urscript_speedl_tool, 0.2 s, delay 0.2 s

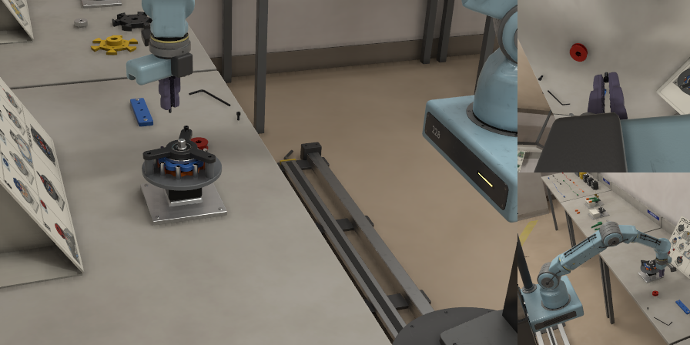R -135 632 1357, 0 100 0, -75 0 -66, 7. Base. Camera 743, 1 49 87, 100 -2 0

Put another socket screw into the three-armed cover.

speedl(in_tool([0.087, 0.128, -0.040, 0.00, 0.00, -0.25]), a=5)
rq_move(237)
set_base([0.000, 0.000, 0.00])
